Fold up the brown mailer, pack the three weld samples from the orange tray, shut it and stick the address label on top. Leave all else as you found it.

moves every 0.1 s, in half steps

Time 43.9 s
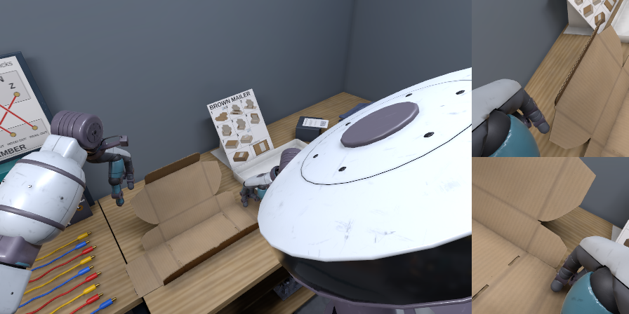C535 R496699447485598486430499571047t522510652i522603654m509554591e635659408 L404644415501597475504475403049t521489653i521394655m509446593e379628303

hold
hold
R498506500 L493510490506496498500
R498478500 L489518475514492493500
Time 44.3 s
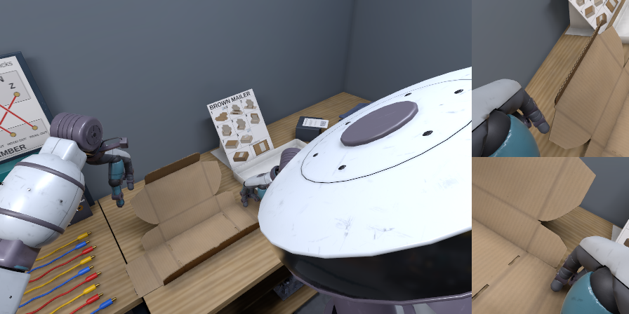C535 R497698447485598486430500571047t522511653i522604654m509554591e635659408 L404645414502597478506478403049t521489653i521394655m509446593e378629301

R492446498500496500500 L481528455523488489500
R486426493502490500500t500499500i500501500m500500502 L479532441529486486500
R473446482504478498500i500501500 L480540433529484486500
R463476478504466496500 L486546435525482485500e488538366
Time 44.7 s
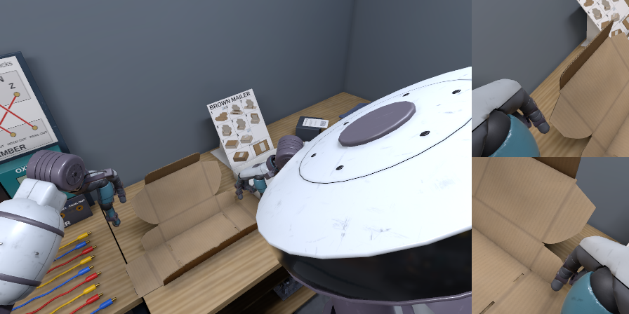C535 R493686444487598487422499563048t522511653i522605654m509554593e632656411 L401652403512599498515496401049t521489653i521394655m509446593e374638278

R457494478504462496500 L498566438517480481500
R455498479504462496500 L511582441511480477500
R446504469508466496500 L517592441507478476500
R433510456512468495500 L519590441507478476500
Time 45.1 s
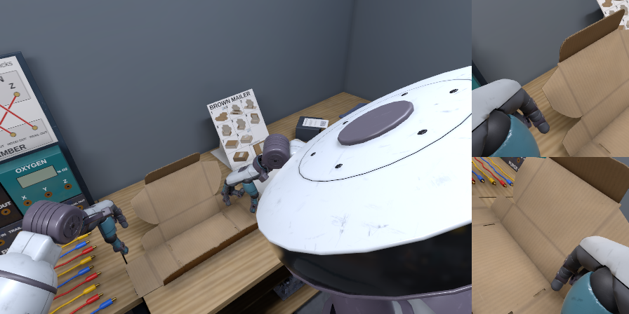C535 R484686440493599488410499543048t522511653i522605654m509554593e622659416 L403666393524597508528501404049t521489653i521394655m509446593e375646254

R421518444516472493500 L523592441507476476500
R419526443520476493500e417528517 L529590442509474477500
R441534457514486495500e442522507 L537590448509472479500
R473536482506494498500 L543584453509472481500
